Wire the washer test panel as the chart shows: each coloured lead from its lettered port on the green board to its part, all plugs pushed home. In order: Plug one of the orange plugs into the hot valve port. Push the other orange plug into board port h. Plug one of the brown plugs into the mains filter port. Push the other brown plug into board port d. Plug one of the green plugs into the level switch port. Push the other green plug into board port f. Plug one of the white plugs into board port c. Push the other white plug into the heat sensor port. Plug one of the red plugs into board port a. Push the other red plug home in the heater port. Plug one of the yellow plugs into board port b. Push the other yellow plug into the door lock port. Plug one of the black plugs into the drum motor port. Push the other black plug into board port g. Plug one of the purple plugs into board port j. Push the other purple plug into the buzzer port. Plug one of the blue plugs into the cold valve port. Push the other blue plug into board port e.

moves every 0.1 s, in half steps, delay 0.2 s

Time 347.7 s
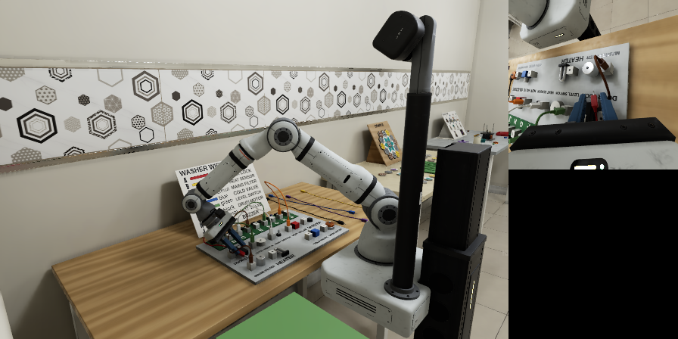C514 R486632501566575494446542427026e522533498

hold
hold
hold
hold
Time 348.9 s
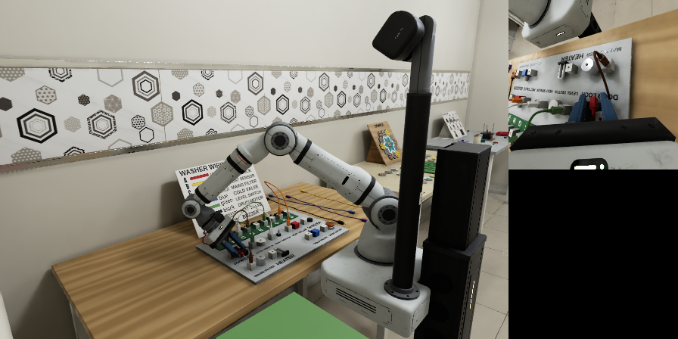C514 R486636502568573495448544427026e520537499

hold
R501500502502500499474
hold
R500500500500500500500
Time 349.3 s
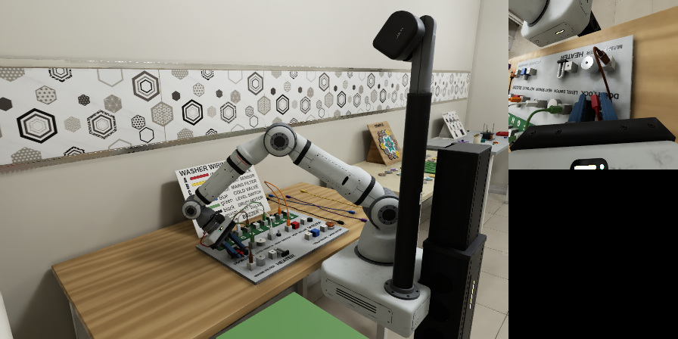C514 R486637503569573496448545427023e519537499

hold
hold
hold
hold
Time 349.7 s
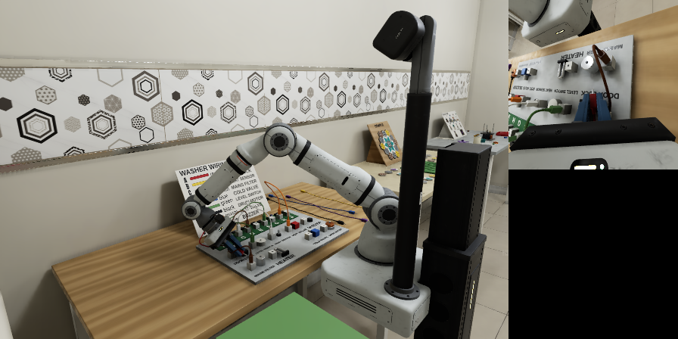C514 R486637503568573496448544427012e519537499

hold
R502472499489504509500
R506442498478510517500
R511422501477514526500
R512422503482516529500
R511424501488518533500
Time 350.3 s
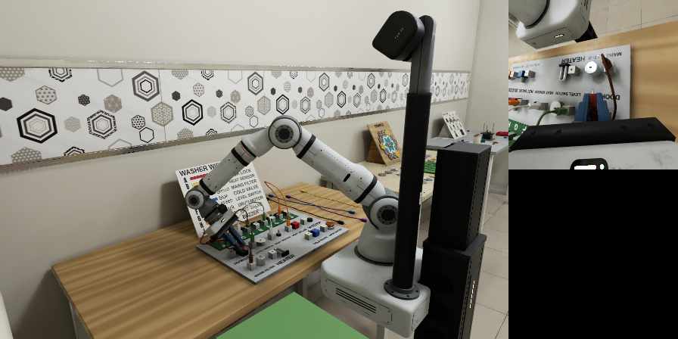C514 R487625503557580481438527427012e528527502

R512424503490518536500
R514424502494516535500
R514424502502516534500
R513424500512516529500
